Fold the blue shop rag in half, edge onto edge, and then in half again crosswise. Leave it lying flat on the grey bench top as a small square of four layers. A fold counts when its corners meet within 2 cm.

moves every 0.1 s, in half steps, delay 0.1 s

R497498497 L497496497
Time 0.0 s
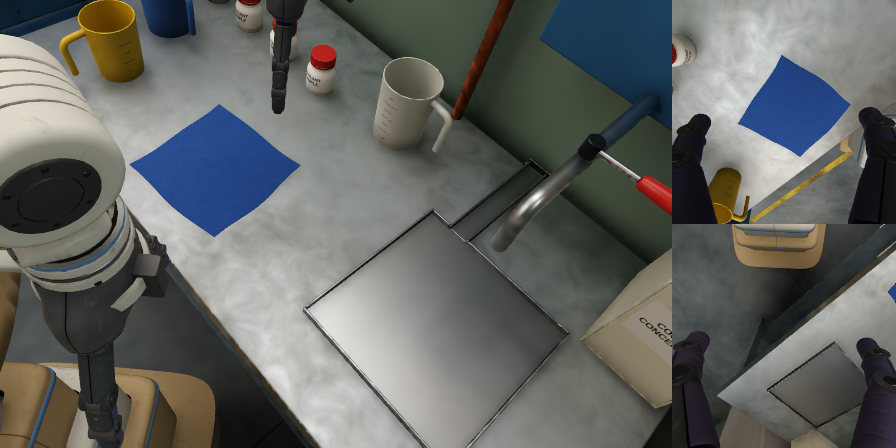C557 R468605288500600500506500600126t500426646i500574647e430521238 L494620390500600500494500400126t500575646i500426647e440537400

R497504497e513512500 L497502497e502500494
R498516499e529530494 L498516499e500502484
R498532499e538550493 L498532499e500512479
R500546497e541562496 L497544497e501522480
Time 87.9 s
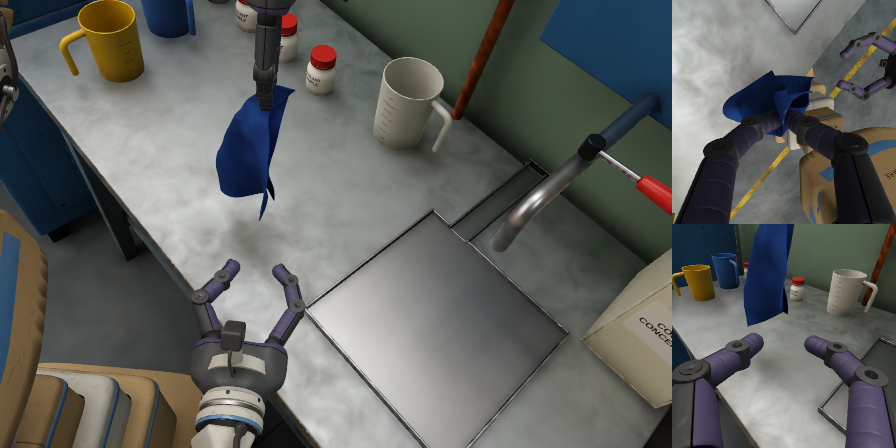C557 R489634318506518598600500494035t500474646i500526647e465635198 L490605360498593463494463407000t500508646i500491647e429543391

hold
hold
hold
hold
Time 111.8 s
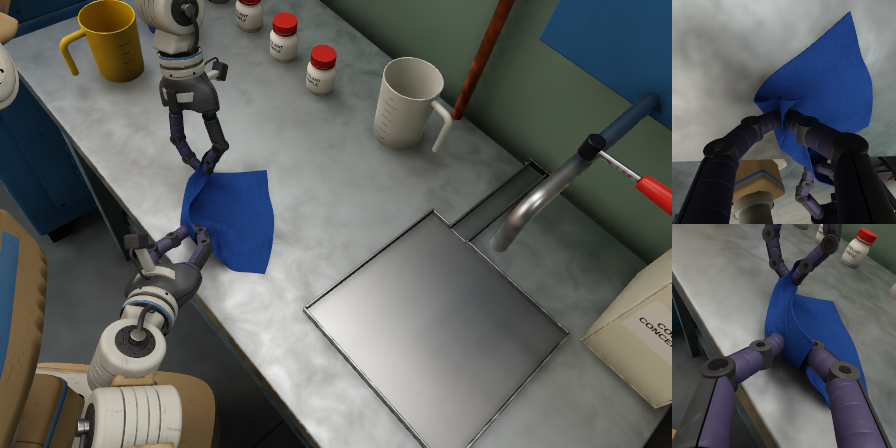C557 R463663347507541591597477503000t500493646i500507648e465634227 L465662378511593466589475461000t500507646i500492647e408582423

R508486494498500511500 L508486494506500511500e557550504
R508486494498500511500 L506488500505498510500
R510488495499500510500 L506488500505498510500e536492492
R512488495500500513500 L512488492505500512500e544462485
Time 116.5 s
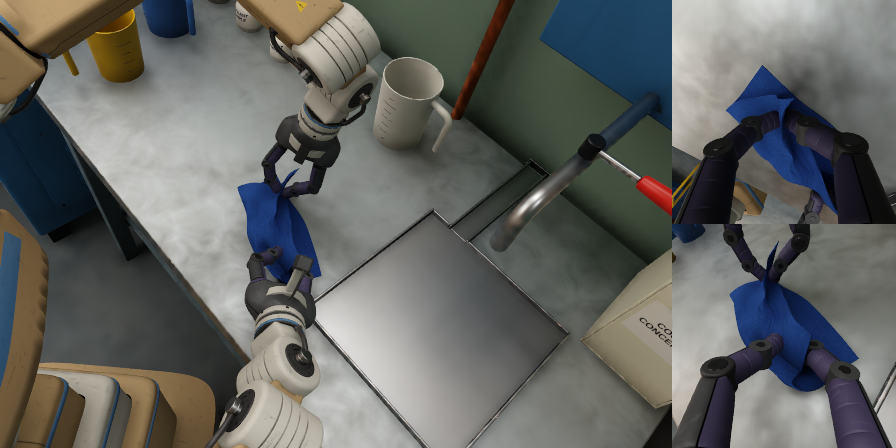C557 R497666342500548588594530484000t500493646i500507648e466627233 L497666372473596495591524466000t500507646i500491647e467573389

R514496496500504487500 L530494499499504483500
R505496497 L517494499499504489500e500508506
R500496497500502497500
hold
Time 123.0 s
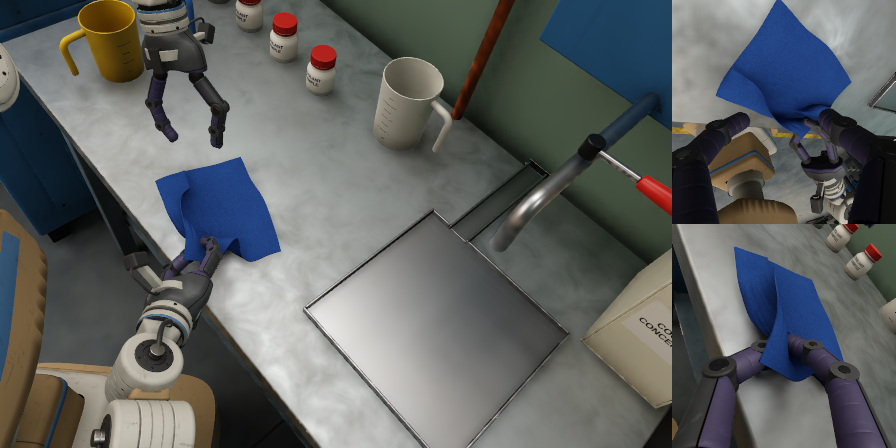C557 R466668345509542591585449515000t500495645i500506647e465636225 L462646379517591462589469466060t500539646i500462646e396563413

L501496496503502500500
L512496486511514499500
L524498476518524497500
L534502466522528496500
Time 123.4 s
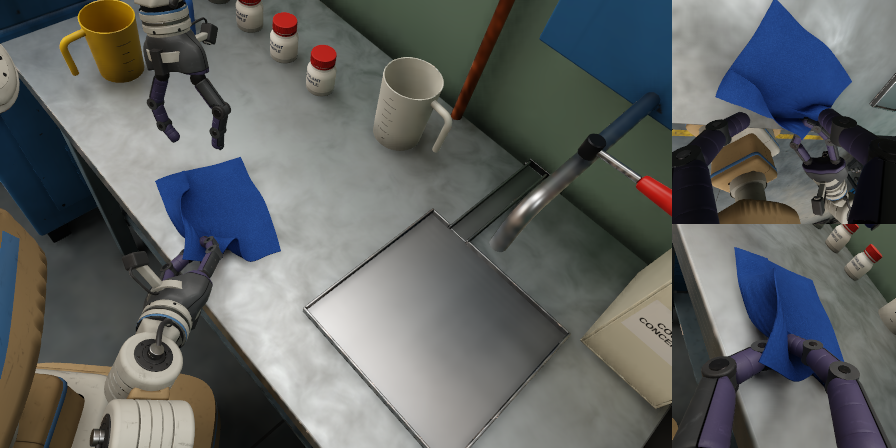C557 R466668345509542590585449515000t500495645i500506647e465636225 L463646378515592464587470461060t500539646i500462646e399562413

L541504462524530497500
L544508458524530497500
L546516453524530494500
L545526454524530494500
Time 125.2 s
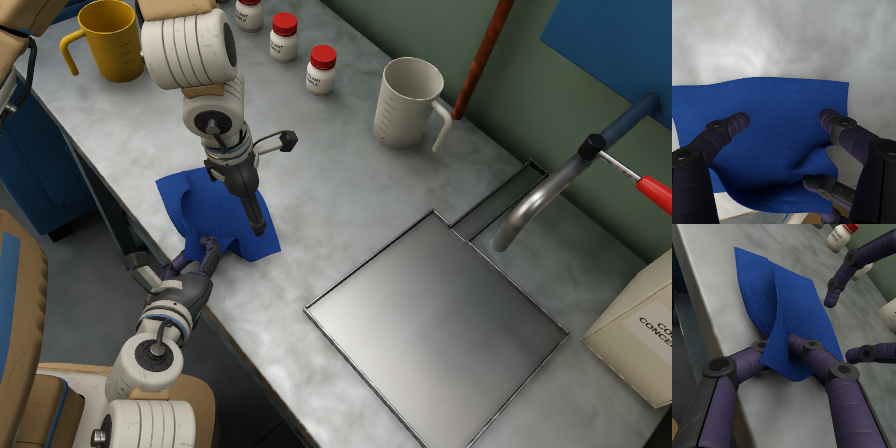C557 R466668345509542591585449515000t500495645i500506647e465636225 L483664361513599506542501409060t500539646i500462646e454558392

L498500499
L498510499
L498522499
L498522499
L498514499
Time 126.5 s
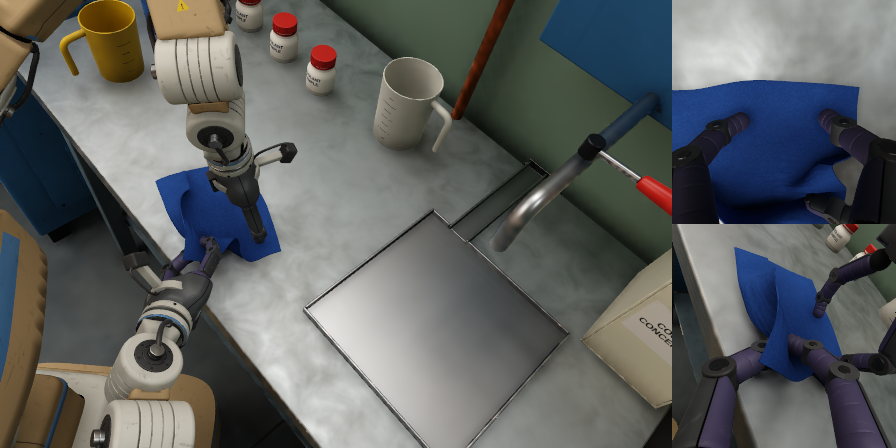C557 R466668345509542591585449515000t500495645i500506647e465636225 L483670361513599506542500409060t500539646i500462646e458562391

R498496499501498493500 L504502495500508500500i500500501
R498494499502496489500 L512502495499516502500t500500501e506518508
R500494497500494487500 L518502494499518502500e508522509
R500494497500494487500 L522504493500516500500e512520505
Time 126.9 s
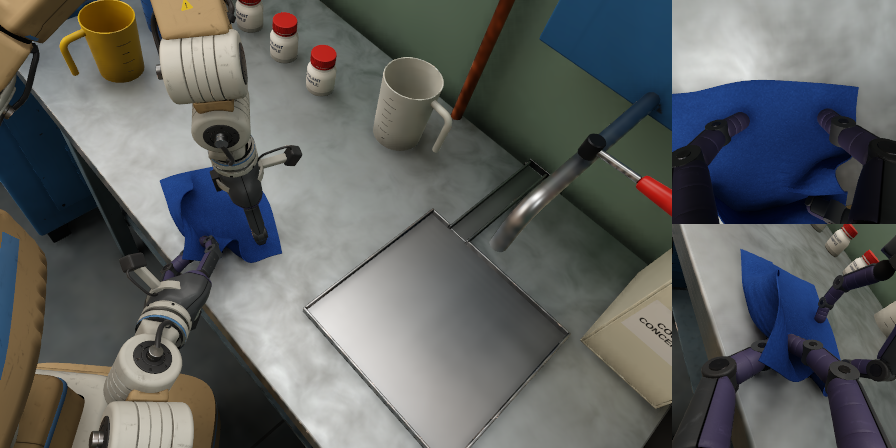C557 R466668345509541591582445517000t500495645i500506647e465635225 L485670360513599505535500406060t500538646i500461646e458563392

R500494497500494487500 L523504491500516500500e515524505
R498494499500494487500 L526504491500516500500t500502500e515526505
R498492499500496487500 L529504491500516500500e515520497
R497492497500494487500 L530504489500516500500e515514492
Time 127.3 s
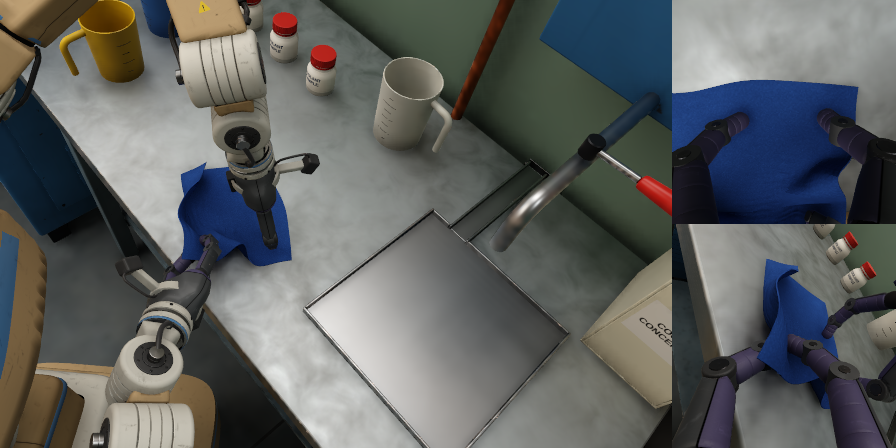C557 R467667345509540591575437520000t500495645i500506647e466634224 L491670359513599503523500403060t500538646i500461647e460567393

R500492497499494486500 L529504491500516500500
R500494497499494486500 L529504491500516497500i500502500
R498494499500494487500 L526504491500516497500
R500494497500496487500 L523504491500516500500
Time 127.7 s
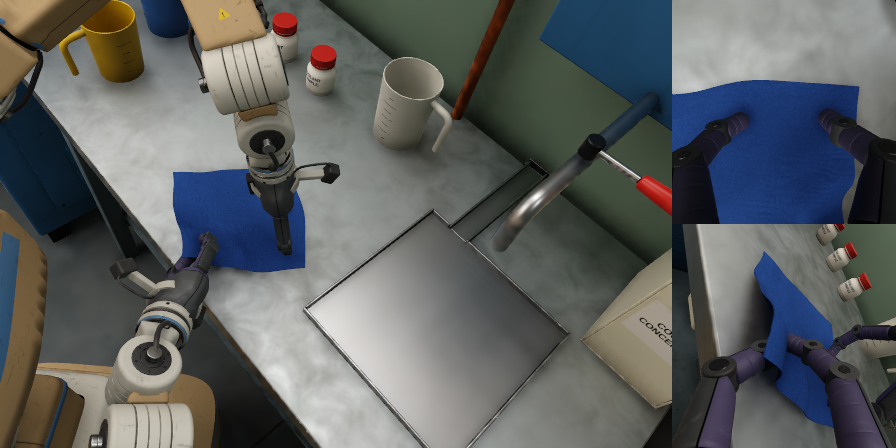C557 R467666345509539592567430523000t500495645i500506647e467632224 L497670357514599502512500401060t500539646i500462646e462568391

R500492497500496487500 L519504493500516500500i500501501
R498494499499494489500 L515504495500514500500t500502501
R496496499 L508504497500508500500
R494496498501498498500
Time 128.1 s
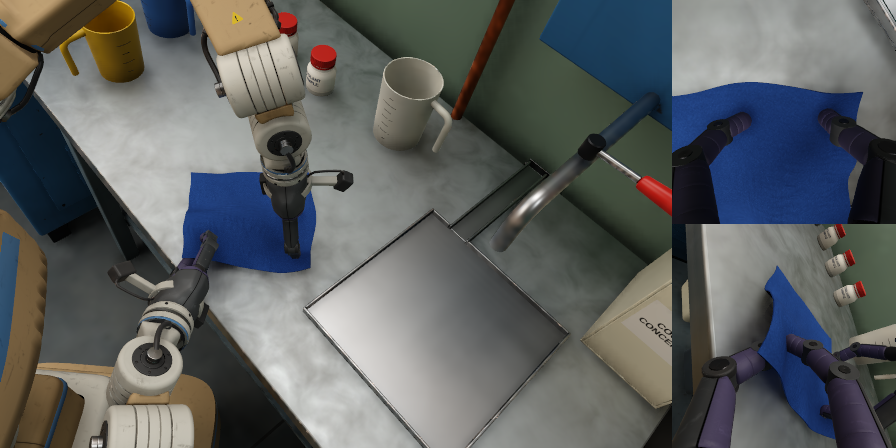C557 R467665344509539592560424526000t500495645i500506647e467631224 L501670356513599500501500400059t500538646i500463646e464568390

L501504498500500497500i500499501
hold
Li500498501
hold
Rt500529480i500455464
R496496499t500517489i500469478 Li500497501
R497496500t500492498i500500495 Lt500502500
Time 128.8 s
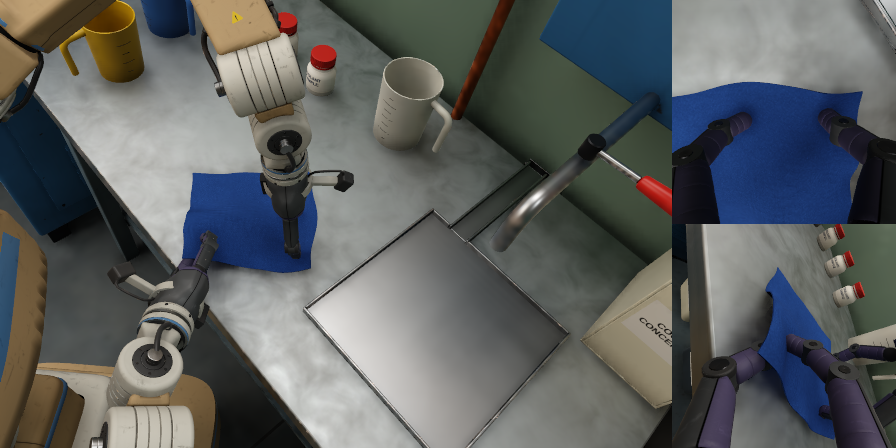C557 R467665344509538592560424525000t500495645i500506647e467631224 L501670356514599500500500400058t500538646i500464647e463568390

R497494497501502508500t500475501i500525499e502496501
R495492496503506518500t500470502i500530500 L501504498i500496501
R497494492503510521500t500478501
R492496488503510521500t500492500i500511500
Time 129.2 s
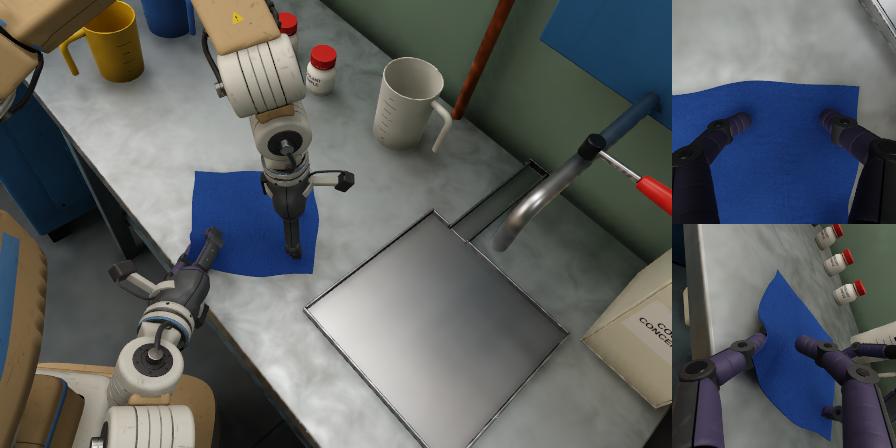C557 R467664344509538592565428524034t500473646i500524646e467631223 L502670356514599500500500400060t500540646i500463647e464568390

R489496480501508517500 Li500496501
R485496471501504514500t500501500 Lt500499500
R483496462e503500466
R484492460500502503500
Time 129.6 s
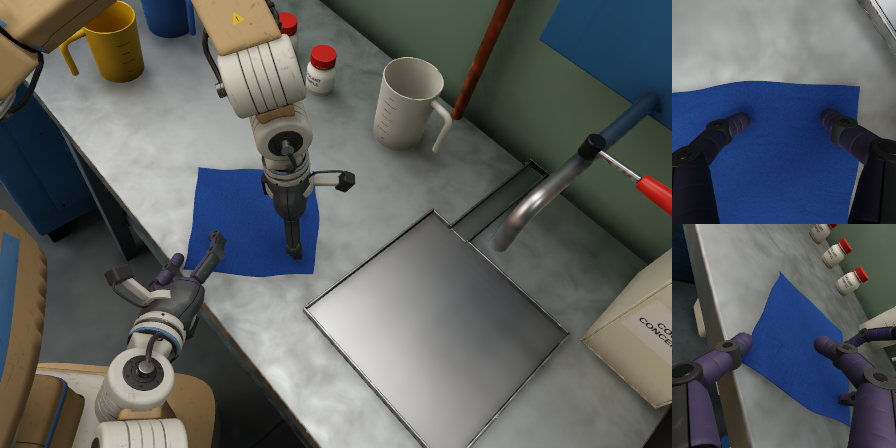C557 R465664340509538592576438519053t500465646i500534646e467634219 L502670356514599500500500400061t500540646i500462647e464568389

R493486462498506511500
R502482470493510523500
R515482476492512528500 Lt500499500
R525482480494512529500
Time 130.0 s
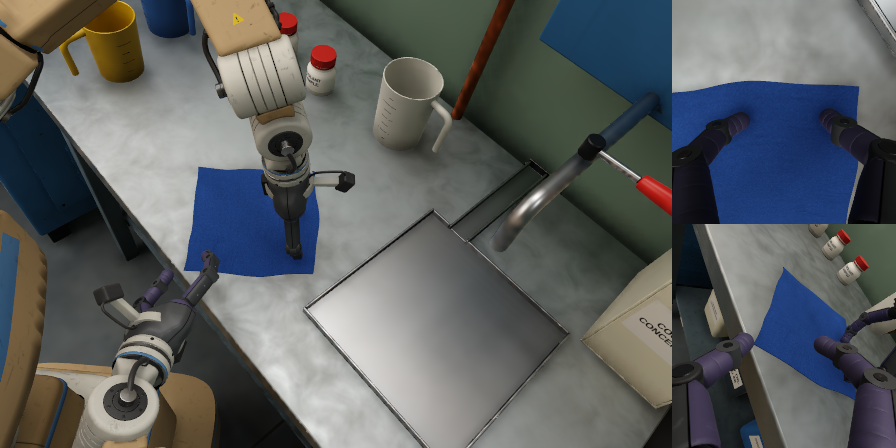C557 R464662332509541591582446516053t500465646i500534646e468632212 L502670356514599500500500400061t500539646i500462647e464568389

R533484483494512529500
R536486489494512529500
R538486493494512529500e511468502 Lt500499500
R539490494492512528500
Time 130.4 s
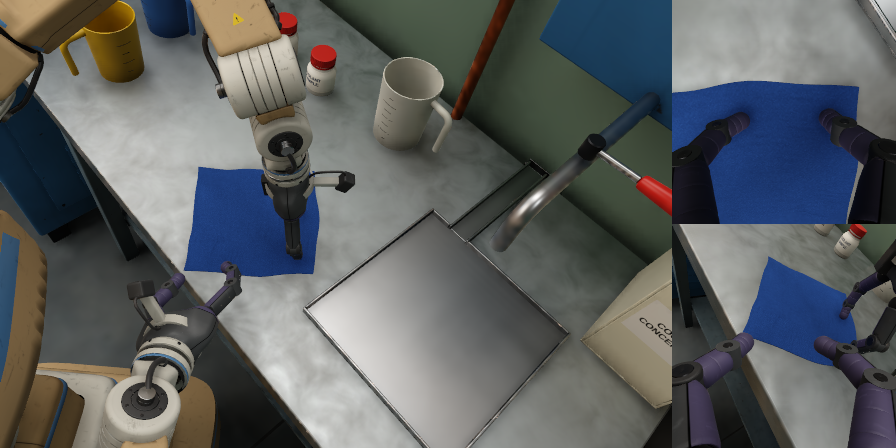C557 R471659329508547588593466510053t500465646i500534646e470627211 L502670356514599500500500400061t500539646i500462647e464568389

R538492496492512528500
R535492496494512529500
R535492499494512529500e503492518 Lt500498500
R531494501493512526500e499502523
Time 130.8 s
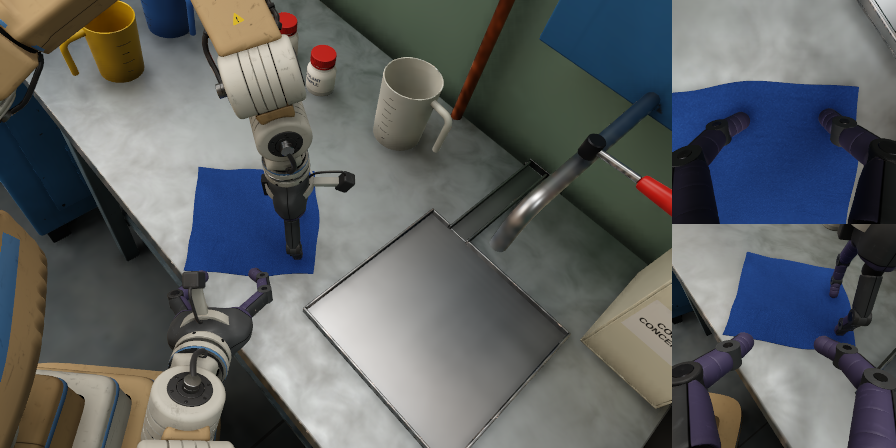C557 R480658328505553584599488502053t500465646i500534646e472622213 L502670356514599500500500400061t500539646i500462647e464568389

R517496499495508515500
R504496498499502504500
hold
Lt500500501
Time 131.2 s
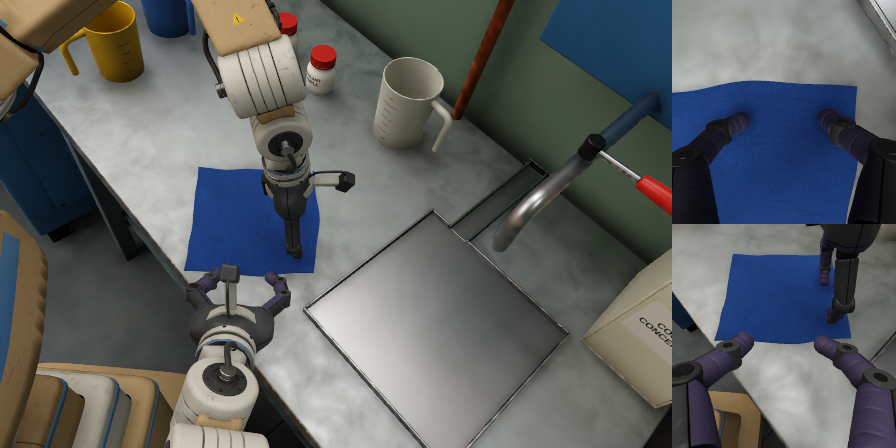C557 R484657328502557582600500497053t500465646i500534646e471622216 L502670356514599500500500400060t500538646i500462647e464568389

hold
Li500498500
R498498499
R500500500
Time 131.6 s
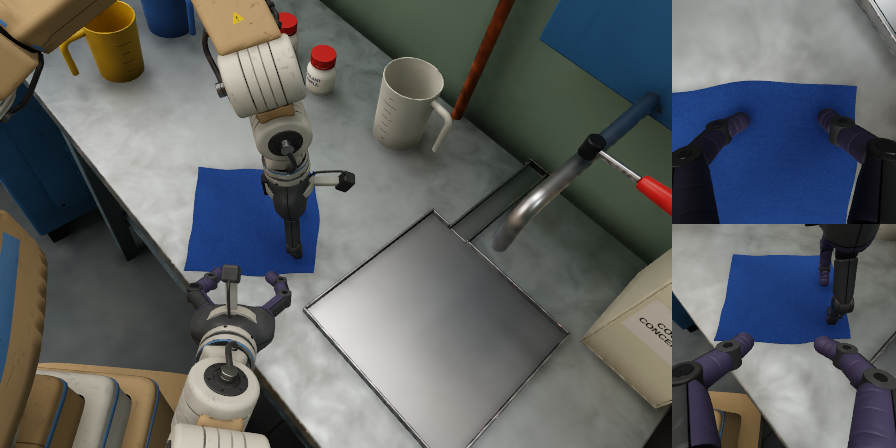C557 R484657328502556583600500497053t500465646i500535646e471622216 L502670356514599500500500400060t500538646i500462647e464568390

hold
Lt500501500
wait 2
L504504495t500494499i500508500
L512502492t500480496i500528494
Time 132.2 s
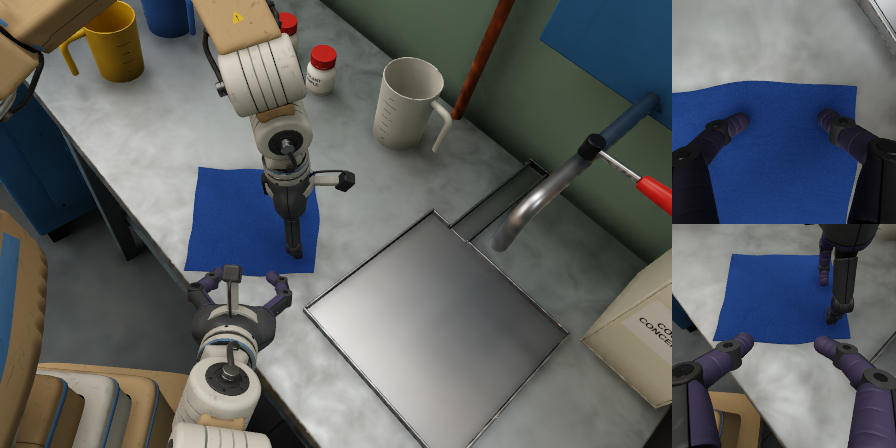C557 R484658328502556583600500497053t500465646i500534646e471622216 L502670356514599500500500400060t500538646i500462646e463569390

L520502489t500468490i500545484e518516489
L523502488t500470489i500542482e519526493
L518498492t500483495i500521492
L512496492t500493500i500506501
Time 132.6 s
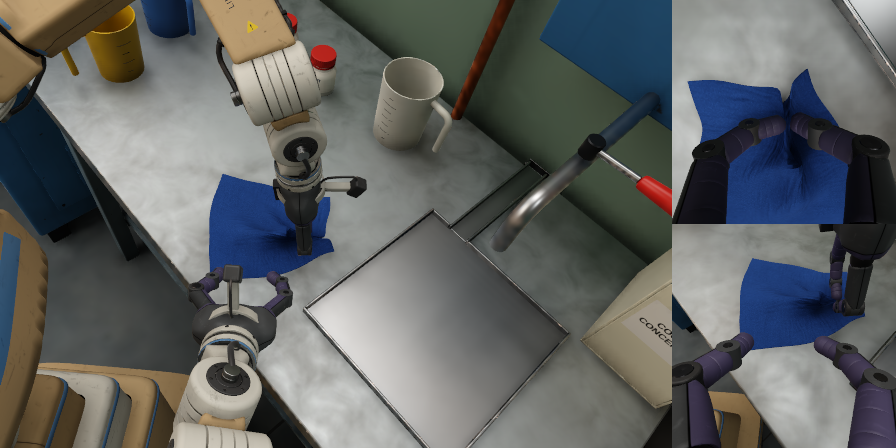C557 R485658328502556583600500497053t500465646i500535646e471622216 L506671354514599500500500400001t500512640i500495637e466571388

L507494495t500498502i500499504
L501490498t500503503i500492505
L498478499i500492505
L497470500500498500500t500502502i500495503
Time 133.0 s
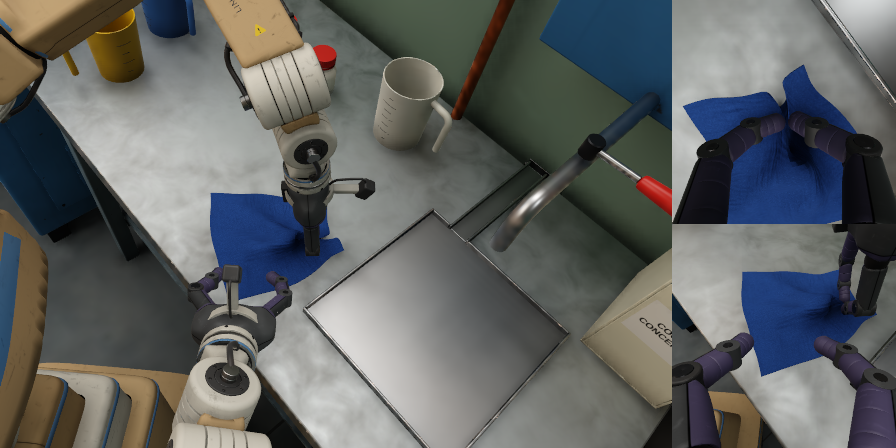C557 R485658328502556583600500497053t500465646i500534646e471622216 L508670353514599500500500400003t500512643i500492642e467571387

L495468506496482505500t500509502i500489503
L492472512491464511500t500520502i500479502
L491478513491464511500t500518501
L495488506496482505500t500511500
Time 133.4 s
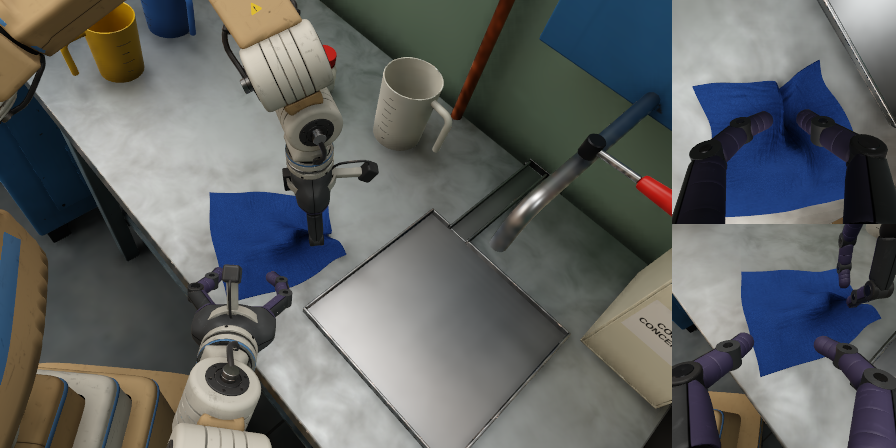C557 R485657328502556583600500497053t500465646i500534646e471622216 L508664355510599498514497401028t500523646i500479647e464569389

hold
hold
R496496499 L493488505497486503500
R494494500501500498500e497510503 L490480515493472505500
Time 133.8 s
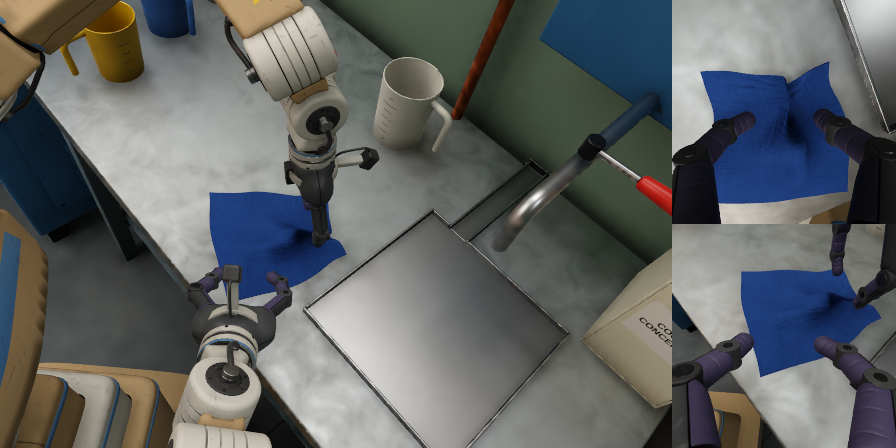C557 R485658328502556583600500497053t500465646i500534646e471622216 L507663356508600497522495403051t500534646i500467647e464568390

L485478524491462508500
R498498499 L481478528491456511500
R504496501 L478478531490454512500
R509498505499498502500e498500517 L477480533488456511500
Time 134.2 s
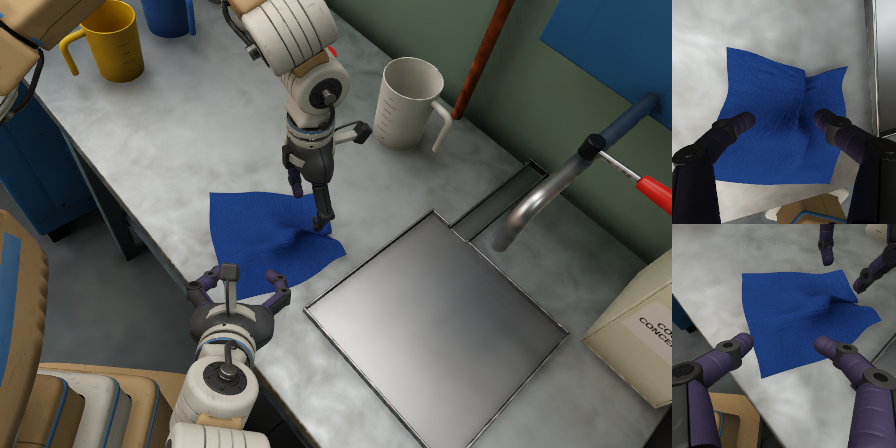C557 R484657328502556583600500497053t500465646i500534646e471623217 L504659361504600492548491413051t500534646i500467647e459569395

R511498509497498500500e498500524 L477486536490456512500
R514500512496498499500e498498527 L476488537490456512500
R516502512e498496530 L474490536491456511500
R517504514497498500500e497494531 L474490536491456511500
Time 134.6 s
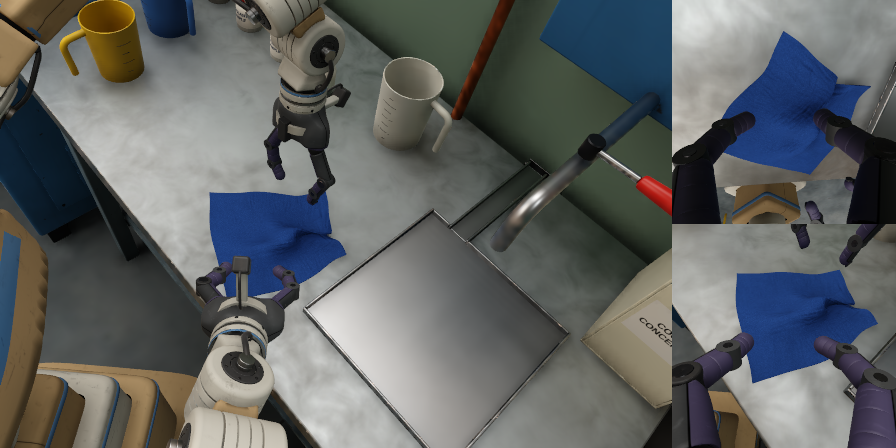C557 R487657331501558582600500499053t500465646i500535646e471623221 L500656368499599484575490435051t500534646i500467647e452571404

R514506515497498500500 L474494533490456512500
R511510515 L476500534490456512500
R510512513498498499500 L477504530491456511500
R505512512496498499500 L479508527491456511500
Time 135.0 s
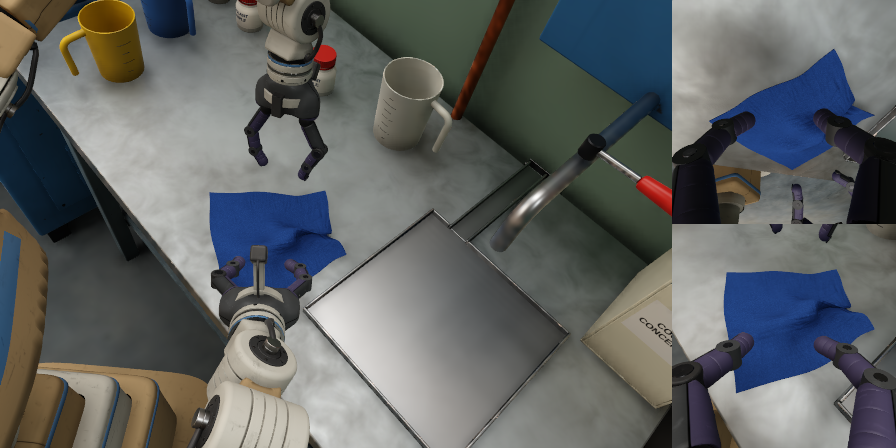C557 R491660334500559581600500500053t500465646i500535646e470622227 L494656376498597475593493465051t500534646i500467647e445576411

R501510508 L483514520488456511500
R499508507497498500500 L488518514488458511500
R499504504 L493512505495474506500
hold
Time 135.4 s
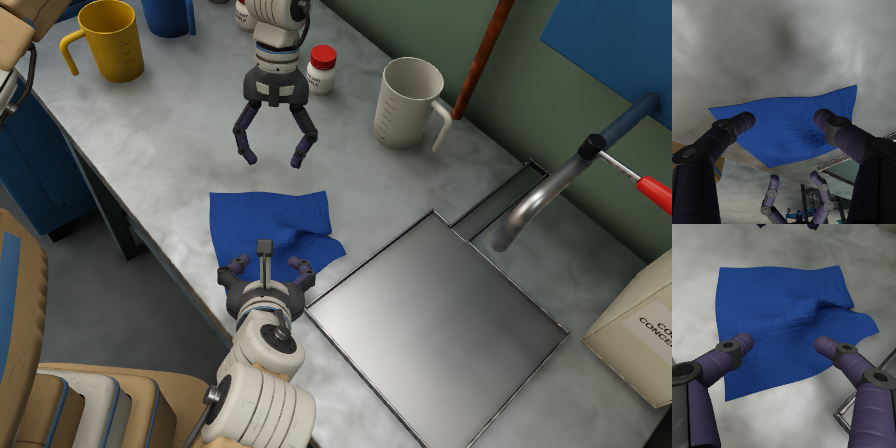C557 R492663337498561579600500502053t500465646i500534646e469620231 L491659381500594466600499498051t500534646i500467647e438582417

hold
hold
hold
hold
R490490487 L503492490507518495500t500508500i500491500
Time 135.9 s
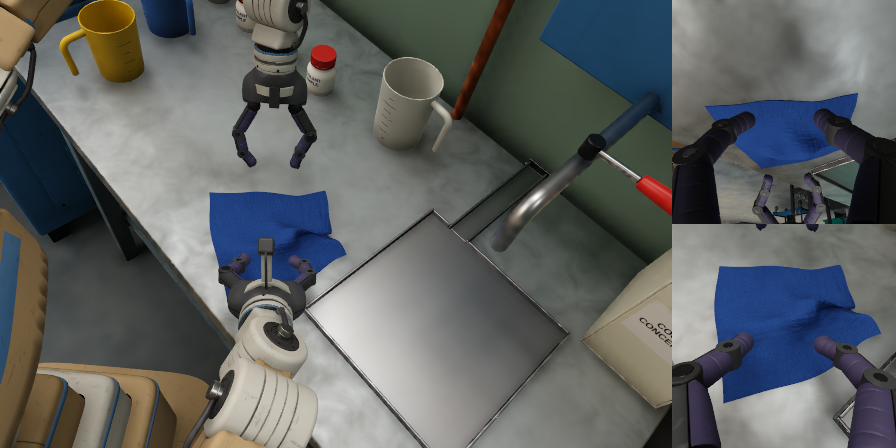C557 R492663337498561579600500502053t500465646i500534646e469620232 L491660381501594466600500502051t500534646i500467647e438583417

R484484476 L510488479511538491500
R482480469 L515486471513544490500
R481480467 L516488469515544489500
R481480470 L519488466513544488500
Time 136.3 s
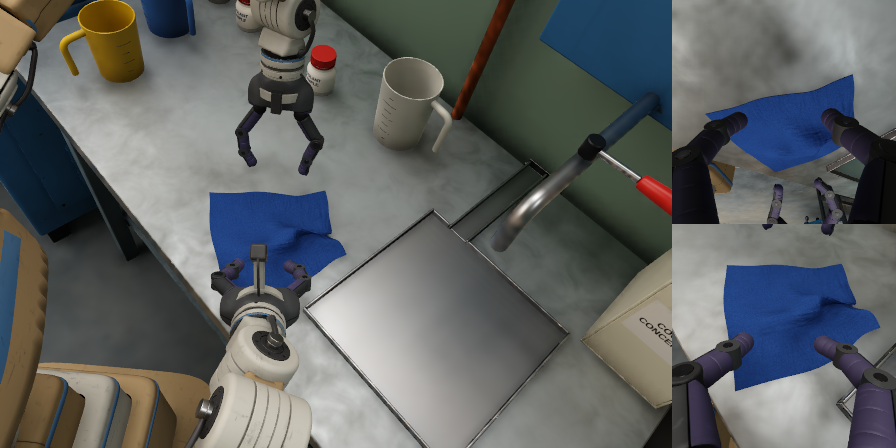C557 R490661333498561579600500502053t500465646i500534646e470621227 L493659378499596473598496480066t500542646i500459647e443578413

R482482474 L521488463512542489500
R489488485 L522490459513542490500
R495496493 L524492457515542489500
L524496457513542488500
